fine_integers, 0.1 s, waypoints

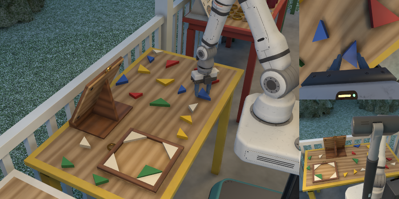R 372 -165 26, 0 0 -100, -79 -61 0, 48. Base. Camera 142 1140 960, 29 -75 -60, -94 -35 -1
37244,-16522,2604,-28197,13837,-9,4752,0,0,0

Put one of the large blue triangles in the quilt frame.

37248,-16598,4183,-28208,13825,25,4353,44,0,0
